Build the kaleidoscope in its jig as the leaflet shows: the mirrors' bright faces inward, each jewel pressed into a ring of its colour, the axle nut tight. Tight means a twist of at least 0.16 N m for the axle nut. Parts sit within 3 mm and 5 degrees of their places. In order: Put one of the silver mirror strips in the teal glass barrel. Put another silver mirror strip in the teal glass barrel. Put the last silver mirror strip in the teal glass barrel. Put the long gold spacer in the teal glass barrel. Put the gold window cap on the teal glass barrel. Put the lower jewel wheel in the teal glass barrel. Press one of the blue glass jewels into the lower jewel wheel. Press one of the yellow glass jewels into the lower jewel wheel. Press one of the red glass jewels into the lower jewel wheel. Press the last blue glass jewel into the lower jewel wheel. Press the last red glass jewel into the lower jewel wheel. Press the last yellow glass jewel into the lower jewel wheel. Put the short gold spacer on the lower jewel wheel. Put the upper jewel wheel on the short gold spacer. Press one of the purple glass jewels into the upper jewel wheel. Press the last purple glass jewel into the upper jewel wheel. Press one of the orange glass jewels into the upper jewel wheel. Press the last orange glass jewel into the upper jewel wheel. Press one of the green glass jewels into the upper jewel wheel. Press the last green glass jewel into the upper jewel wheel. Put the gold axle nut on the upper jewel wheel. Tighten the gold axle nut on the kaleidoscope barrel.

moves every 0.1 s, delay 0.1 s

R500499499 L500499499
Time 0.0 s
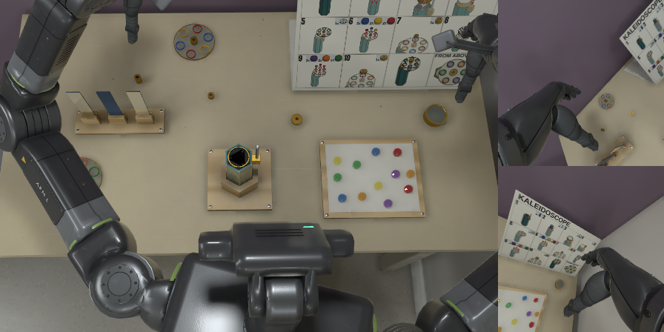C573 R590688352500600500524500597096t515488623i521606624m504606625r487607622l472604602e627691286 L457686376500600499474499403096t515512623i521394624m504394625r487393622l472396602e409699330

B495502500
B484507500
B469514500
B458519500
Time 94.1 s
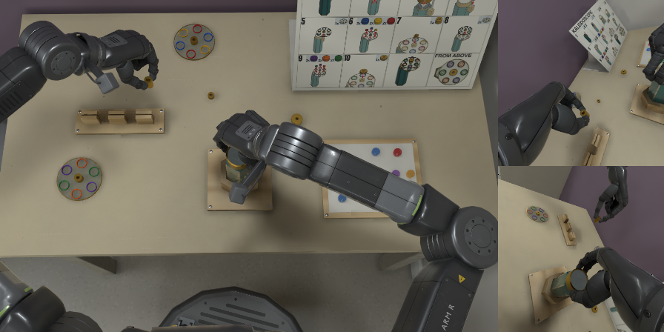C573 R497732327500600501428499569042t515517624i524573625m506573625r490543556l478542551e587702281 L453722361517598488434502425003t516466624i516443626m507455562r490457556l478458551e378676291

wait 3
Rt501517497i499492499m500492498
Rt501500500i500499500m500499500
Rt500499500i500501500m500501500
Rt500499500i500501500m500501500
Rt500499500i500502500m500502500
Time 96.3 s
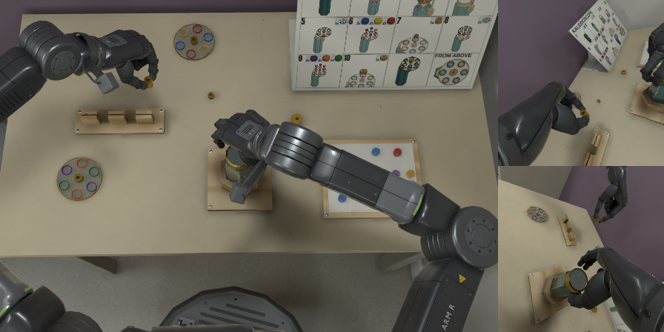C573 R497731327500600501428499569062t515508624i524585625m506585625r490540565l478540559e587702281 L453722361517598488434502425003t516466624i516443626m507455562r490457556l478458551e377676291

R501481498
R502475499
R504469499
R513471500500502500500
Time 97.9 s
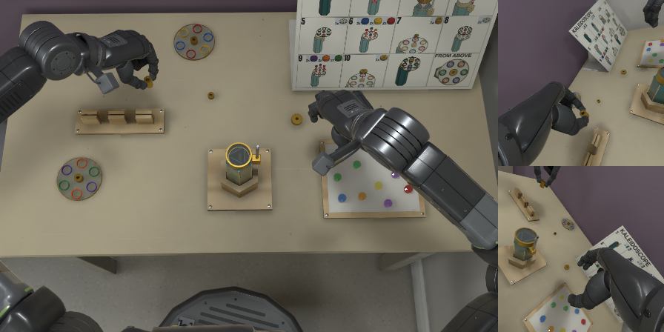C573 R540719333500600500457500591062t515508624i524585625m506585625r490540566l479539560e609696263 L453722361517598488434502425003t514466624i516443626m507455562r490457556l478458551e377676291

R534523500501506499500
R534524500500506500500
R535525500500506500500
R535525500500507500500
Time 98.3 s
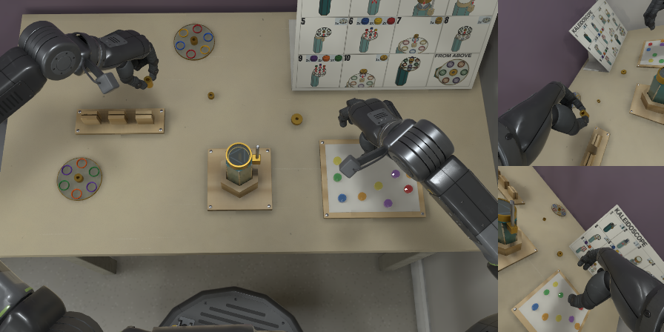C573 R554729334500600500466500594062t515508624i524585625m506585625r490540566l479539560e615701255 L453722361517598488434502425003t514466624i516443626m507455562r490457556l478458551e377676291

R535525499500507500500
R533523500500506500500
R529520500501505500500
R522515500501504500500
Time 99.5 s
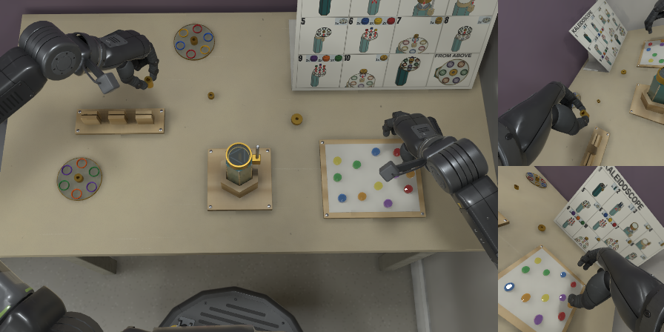C573 R576745336501600500480500598062t515508624i524585625m506585625r490540566l479539560e620706243 L453722361517598488434502425003t515466624i516443626m507455562r490457556l478458551e377676291

L516492487500495500500
L523490483500493500500
L527488480500491500500
L528488479500491500500
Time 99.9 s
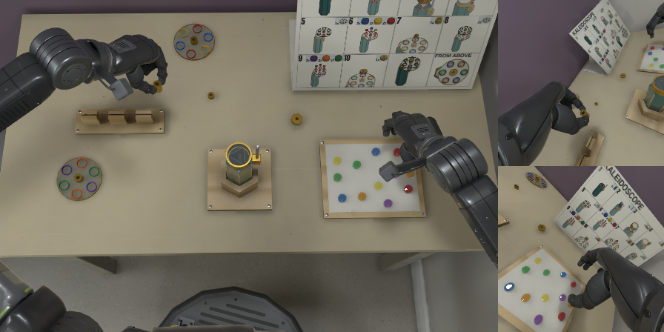C573 R576745336501600500480500598062t515508624i524585625m506585625r490540566l479539560e620707243 L459719357518598489440502420002t515466624i516443626m507455562r490457556l478458551e378674291

L529488478500491500500e511481504
L529489478500491500500
L529487479500491500500
L528488479500491500500
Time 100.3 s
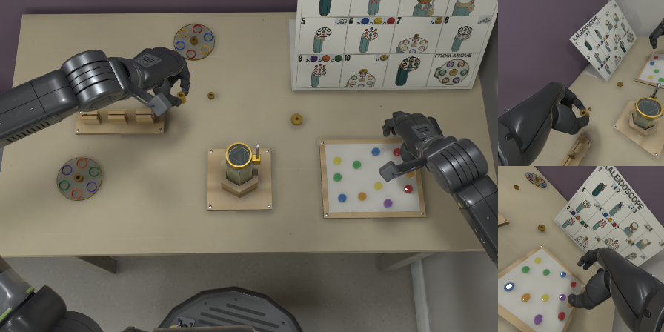C573 R577745336501600500480500598062t515508624i524585625m506585625r490540566l479539560e620706243 L472714348519598492451502413002t515466624i516443626m507455562r490457556l478458551e382667292

L528488480500491500500
L527490480500491500500e523478506
L528492480500491500500
L528495479500491500500t503484494
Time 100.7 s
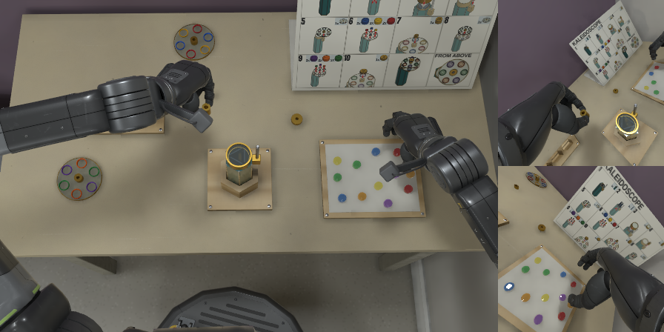C573 R577746336501600500480500598062t515508624i524585625m506585625r490540566l479539560e620706243 L484710341520598494462502407002t515466624i516443626m507455562r490457556l478458551e391659296

L528498479500491500500
L528502479500491500500e534481507
L527503481500492500500
L524503483500493500500
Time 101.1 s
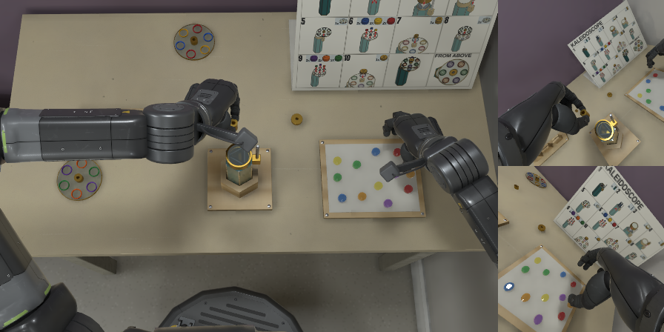C573 R577745336501600500480500598062t515508624i524585625m506585625r490540566l479539560e620707243 L496710332520598497475502403002t516466624i516443626m507455562r490457556l478458551e403651299

L519503486500494499500
L513502489500496499500
L507501493500498500500
hold
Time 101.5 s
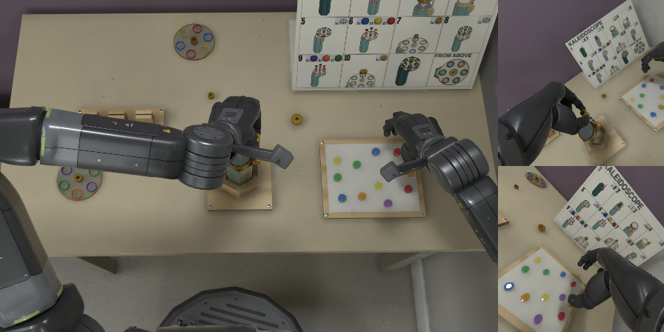C573 R577745336501600500480500598062t515508624i524585625m506585625r490540566l479539560e620707243 L505711327521598499483503401002t517466624i516443626m507455562r490457556l478458551e414647301

L500499499
hold
hold
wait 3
L497500500
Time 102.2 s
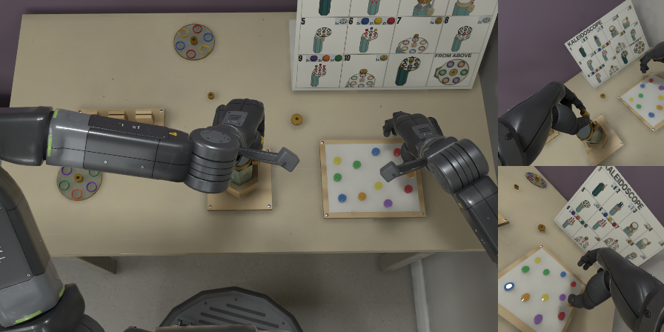C573 R577745336501600500480500598062t515508624i524585625m506585625r490540566l479539560e620707243 L506712326520598499484502401002t517466624i516443626m507455562r490457556l478458551e416646301

hold
hold
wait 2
L499500499
L498501499
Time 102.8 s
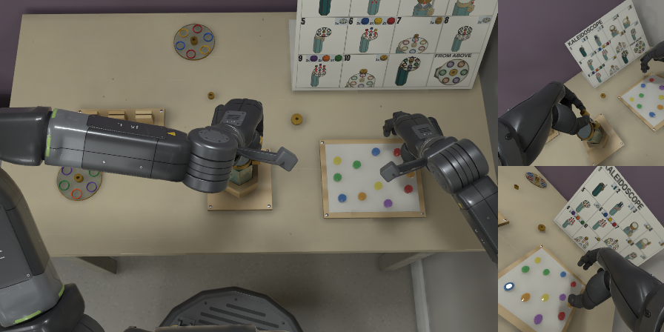C573 R577745336501600500480500598062t515508624i524585625m506585625r490540566l479539560e620707243 L505712326520598499484502401002t517466624i516443626m507455562r490457556l478458551e415647301

L497503499
L497503499
L498502499
L499501499
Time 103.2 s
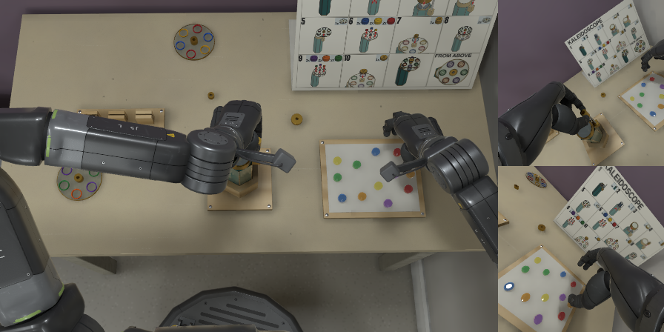C573 R577745336501600500480500598062t515508624i524585625m506585625r490540566l479539560e620707243 L505713326520598499484502401002t517466624i516443626m507455562r490457556l478458551e415647302

L499501499
L499501499
L499501499
hold
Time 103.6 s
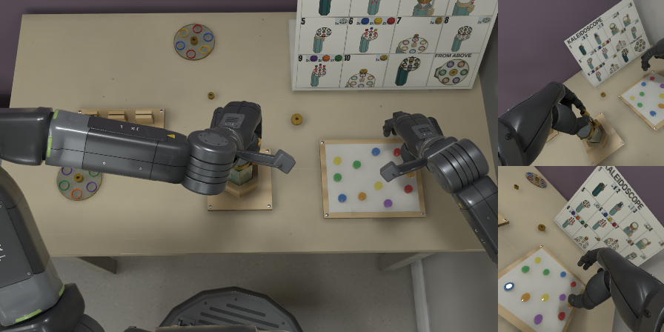C573 R577745336501600500480500598062t515508624i524585625m506585625r490540566l479539560e620707243 L505714326520598499484502401002t517466624i516443626m507455562r490457556l478458551e415648302

L499500499
L499501499
hold
L500502500
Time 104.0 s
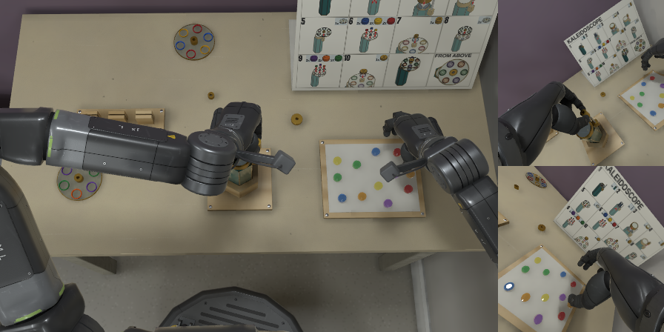C573 R577745336501600500480500598062t515508624i524585625m506585625r490540566l479539560e620707243 L505715326520598499484502401002t517466624i516443626m507455562r490457556l478458551e415648302

L499501500e502497500
L499501499
hold
L499502499
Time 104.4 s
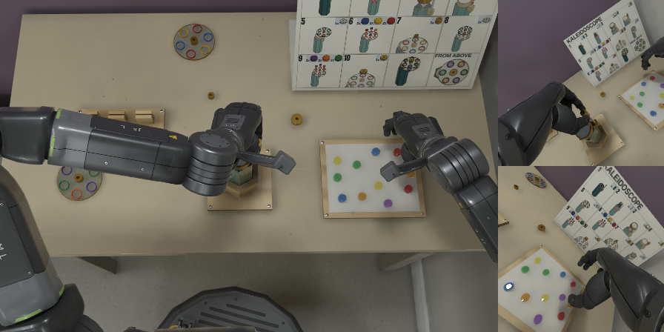C573 R577745336501600500480500598062t515508624i524585625m506585625r490540566l479539560e620706243 L505716326520598499484502401002t517466624i516443626m507455562r490457556l478458551e416647302

L499501500
L499501499
L499501499t500484495i502517493
hold
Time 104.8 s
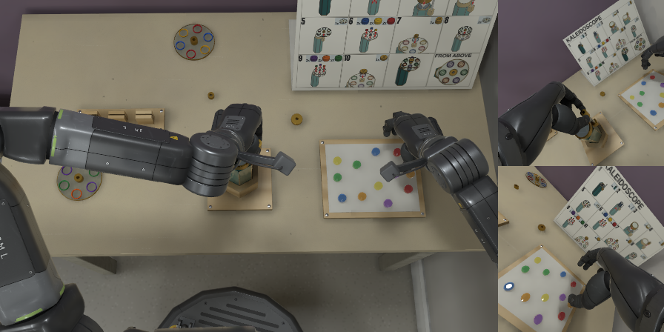C573 R577746336501600500480500598062t515508624i524585625m506585625r490540566l479539560e620706243 L505716326520598499484502401002t517466624i516443626m507455562r490457556l478458551e416647303

L498500499
hold
hold
hold
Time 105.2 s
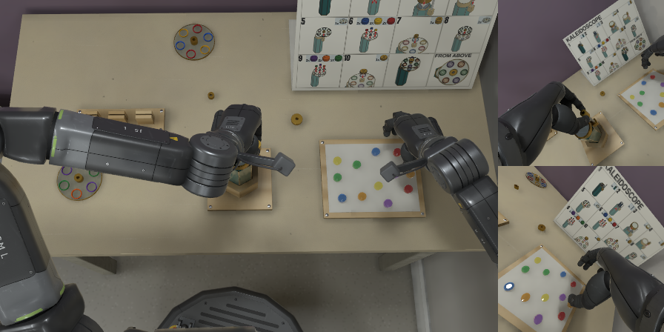C573 R577745336501600500480500598062t515508624i524585625m506585625r490540566l479539560e620706243 L505717326520598499484502401003t516466624i516443626m507455562r490457556l478458551e416648303

L499500499
L499503499
L499505499
L499505500
L499504500
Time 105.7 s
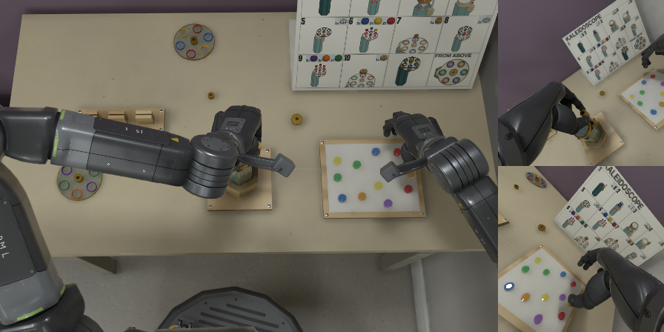C573 R577745336501600500480500598062t515508624i524585625m506585625r490540566l479539560e620706243 L505719326520598499484502401003t516466624i516443626m507455562r490457556l478458551e416649304

L499504499
L498505499
L498505499
L498504500
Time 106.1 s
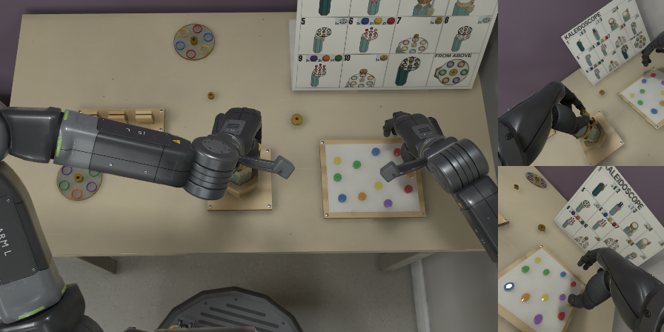C573 R577745336501600500480500598062t515508624i524585625m506585625r490540566l479539560e620706243 L505721326520598499484502401003t516466624i516443626m507455562r490457556l478458551e417649304

L499504500
L499505500
L499505499
L499505499
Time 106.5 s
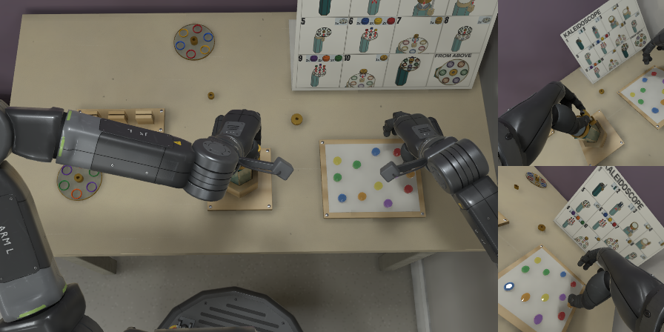C573 R577745336501600500480500598062t515508624i524585625m506585625r490540566l479539560e620706243 L505723326520598499484502401003t516466624i516443625m507455562r490457556l478458551e417651305

L499505499
L498505499
L498505499
L499505500
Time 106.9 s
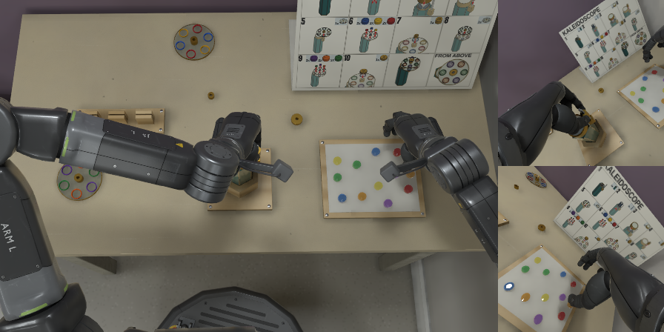C573 R577746336501600500480500598062t515508624i524585625m506585625r490540566l479539560e620706243 L505725326520598499484502401003t516466624i516443625m507455562r490457556l478458551e418652306

L499504500
L499504499e503500500
L499504499
L499504499
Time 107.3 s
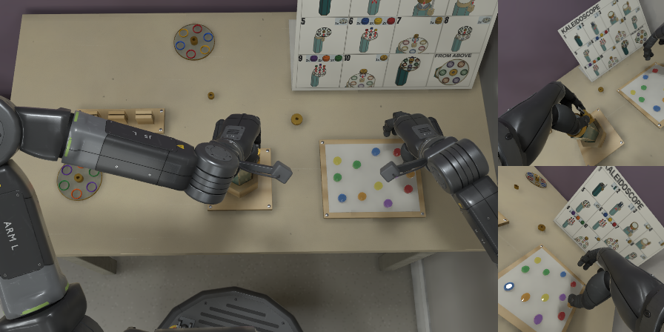C573 R577746336501600500480500598062t515508624i524585625m506585625r490540566l479539560e620706243 L505728326520598499484502401003t516466624i516443625m507455562r490457556l478458551e418653307

Lt499483494
L498502499
hold
L499501500
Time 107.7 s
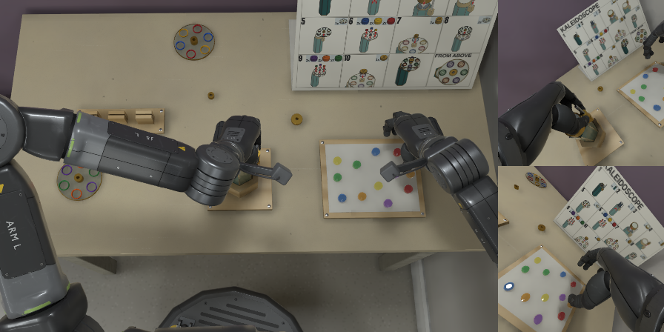C573 R577745336501600500480500598062t515508624i524585625m506585625r490540566l479539560e620706243 L505729326520598499484503401002t515466624i516443626m507455562r490457556l478458551e419653307

L499501500
L499501499
L499501499
L499501499
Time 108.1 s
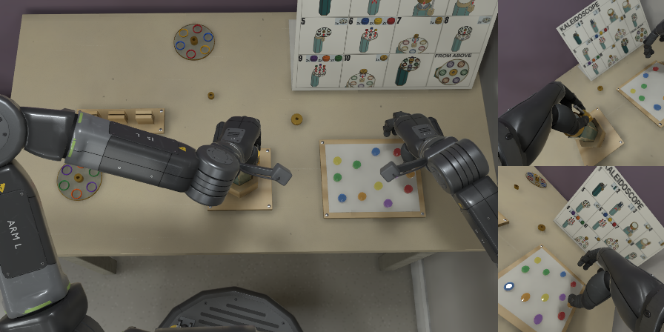C573 R577745336501600500480500598062t515508624i524585625m506585625r490540566l479539560e620706243 L505730326520598499484502401002t515466624i516443626m507455562r490457556l478458551e419654307

hold
L498501499
L498502499
L499499499
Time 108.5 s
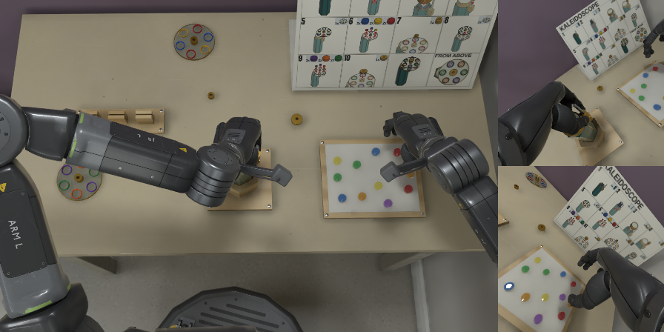C573 R577745336501600500480500598062t515508624i524585625m506585625r490540566l479539560e620706243 L505731326520598499484503401002t515466624i516443625m507455562r490457556l478458551e419654308

Lt502484494
L498499500
hold
hold
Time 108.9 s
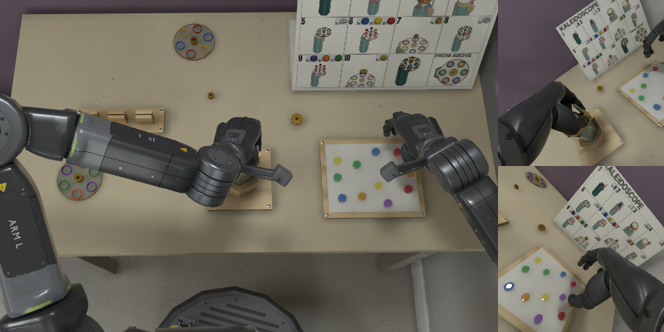C573 R577746336501600500480500598062t515508624i524585625m506585625r490540566l479539560e620706243 L505730326520598499484502401003t515466624i516443625m507455562r490457556l478458551e419654308

hold
Lt501485495i503515494
Lt500493498i501507498
Lt500501500i500499500
Lt500501500
Lt500502500i500498500
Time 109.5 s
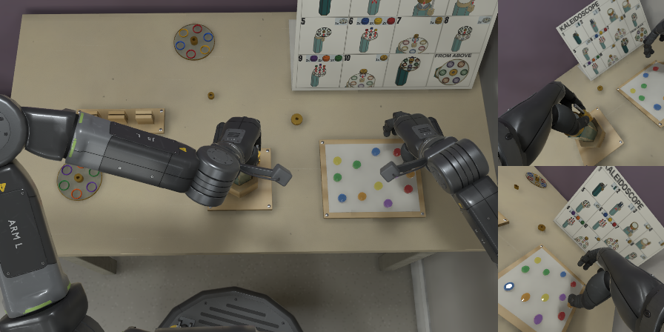C573 R577745336501600500480500598062t515508624i524585625m506585625r490540566l479539560e620706243 L505730326520598499484502401005t516468624i516442626m507455562r490457556l478458551e419654308

Lt500502500i500498500
Lt500504500i499496500
Lt500505500i499493500m500501505r500502504l500500503
Lt500502500m500501504r500501504l500501503
Li500497500m500501508r500502507l501502506
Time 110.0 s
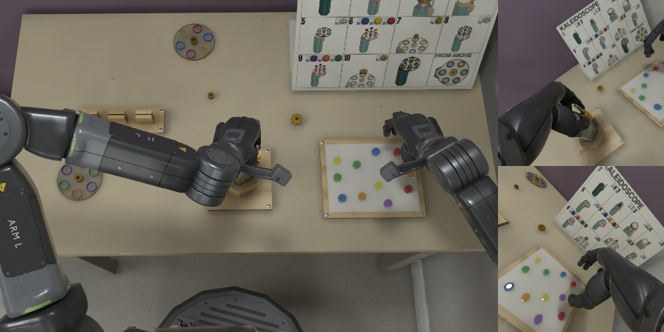C573 R577745336501600500480500598062t515508624i524585625m506585625r490540566l479539560e620706243 L505731326520598499484502401011t515472624i515438626m507455563r490458556l478458551e419654308

Lm500500504l500501504
Lm500500502r500500504l500500503
Lm500500502r500500502l500500502
L499494499r500500502
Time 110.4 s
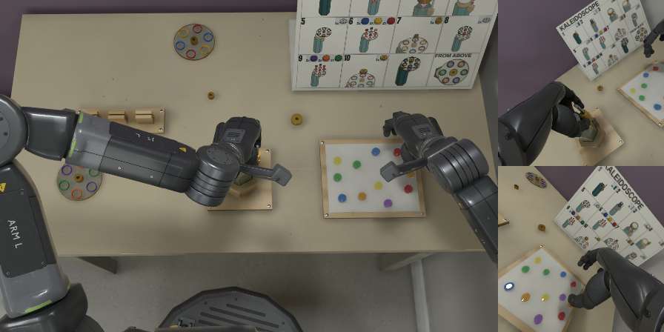C573 R577745336501600500480500598062t515508624i524585625m506585625r490540566l479539560e620706243 L505731326520598499484502401012t515472624i515434626m507456570r490459563l478460557e419654308

L499487499
L500482499m499500502r500500502l500500501
L500481499m499500502
L499486499m500500502l500501501
